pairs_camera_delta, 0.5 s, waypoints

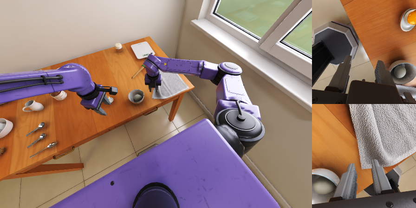R -15 -96 691, 0 47 88, 100 5 -3, 30. L -244 19 499, 0 48 88, 13 -87 48, 47. Camera 1389, 0 -48 -88

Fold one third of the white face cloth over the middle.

R: position x=+1 y=+24 z=+47 rotation rx=-0.6 ry=+1.0 rz=+2.8 | L: position x=+0 y=+0 z=+0 rotation rx=+0.1 ry=+0.0 rz=+0.0
